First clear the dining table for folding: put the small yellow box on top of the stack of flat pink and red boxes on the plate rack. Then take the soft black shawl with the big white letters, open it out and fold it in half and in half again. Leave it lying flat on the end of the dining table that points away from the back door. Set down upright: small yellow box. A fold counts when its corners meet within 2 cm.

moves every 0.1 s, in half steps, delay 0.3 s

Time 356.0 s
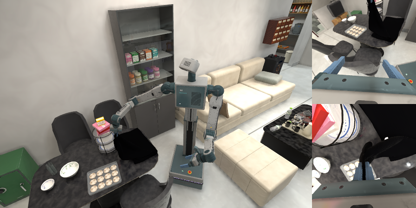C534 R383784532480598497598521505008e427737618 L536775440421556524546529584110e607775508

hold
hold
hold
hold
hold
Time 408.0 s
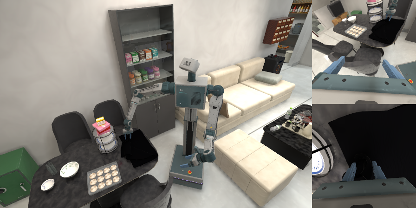C534 R394848586490598484593515535046e437732651 L536775440421556524546529584110e607774507

R514432470526484496500
R510452479518488498500
R506474490
hold
hold
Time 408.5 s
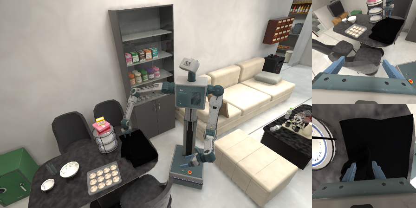C534 R396834581495600507589501546046e431726644 L536775440421556524546529584110e607775507

hold
hold
hold
R504496499
hold
hold
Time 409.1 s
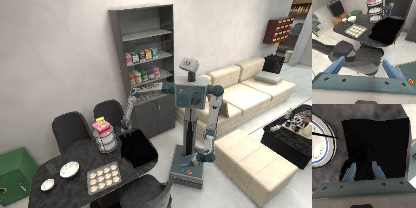C534 R396832580496600509588500547046e430725643 L536775440421556524546529584110e607775508

hold
R503488467498492500500
R503478430498486502500
R501470402497480503500
R496468397495480505500
